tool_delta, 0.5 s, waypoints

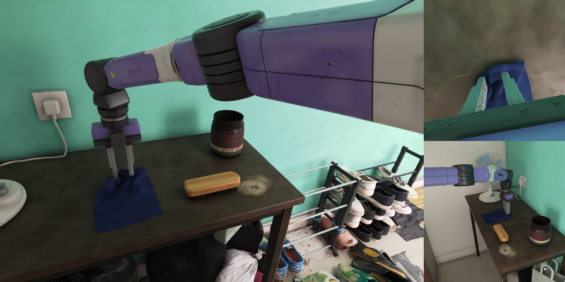R -225 414 566, 1 100 -1, 93 0 37, 30. Camera 443, 2 48 88, 100 -4 0

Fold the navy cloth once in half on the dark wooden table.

R492499480500500500517
